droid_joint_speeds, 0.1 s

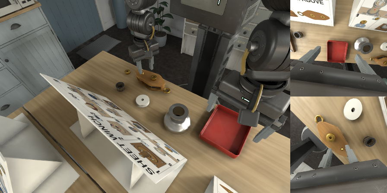R joints 105 3 -107 104 -71 11 118, 455 -24 83, 0 0 -100, 96 -29 0, 42. L joints 121 44 -116 98 -84 21 140, 525 372 192, 0 0 -100, 0 -100 0, 110. Torso joints 724. Base. Camera 795 387 546, -39 -50 -78, -73 68 -8

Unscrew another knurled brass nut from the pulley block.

[0.10, -0.16, -0.14, -0.08, 0.19, 0.09, 0.81, 0.62, -0.01, 0.00, 0.00, 0.00, 0.01, -0.01, 0.00, 0.00, 0.005, 0.000, 0.000, 0.00]
